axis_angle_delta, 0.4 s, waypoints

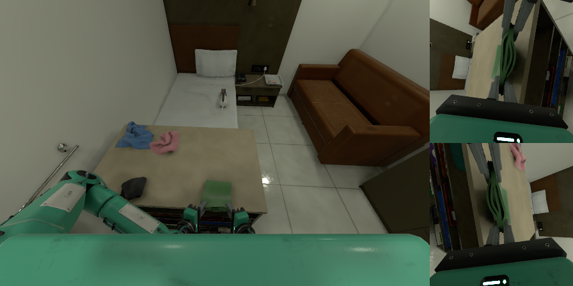R 318 -61 886, 79 33 -52, 56 -3 83, 10. L 324 46 887, 74 -42 -52, -56 4 -83, 10. Base. Head 0 50. Camera 130 0 1551, 64 0 -77, 0 -100 0

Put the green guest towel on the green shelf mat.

right position: 0.0 0.0 4.0; rotation: -0.22 -0.96 0.17 0.4; gripper: 0.6
left position: 0.0 0.0 4.0; rotation: -0.31 0.95 0.01 0.5; gripper: 0.6
base: 0.0 0.0 0.0
head: 0.0 -0.3
